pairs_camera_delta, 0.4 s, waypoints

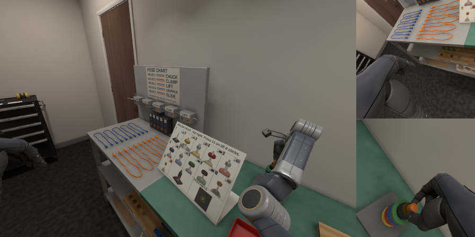R 448 194 661, 0 93 37, 35 -34 87, 5, tips 15 32 124, 16 58 125, 7 45 63, -10 43 56, -22 42 51. L -376 145 346, 0 93 37, 9 36 -93, 96, tips 15 12 123, 21 -106 124, 4 -106 125, -13 -107 122, -28 -104 102. Base. Camera 594, 0 -93 -37

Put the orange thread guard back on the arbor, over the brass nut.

R: position x=+0 y=+1 z=+0 rotation rx=-0.1 ry=+0.0 rz=+0.0 grip=+6 thumb thumb_x=+0 thumb_y=-4 thumb_z=+0 index index_x=-1 index_y=+4 index_z=+0 middle middle_x=+0 middle_y=+0 middle_z=+0 ring ring_x=+0 ring_y=+0 ring_z=+0 little little_x=+1 little_y=+0 little_z=+0 | L: position x=+0 y=+0 z=+0 rotation rx=-0.1 ry=+0.0 rz=+0.0
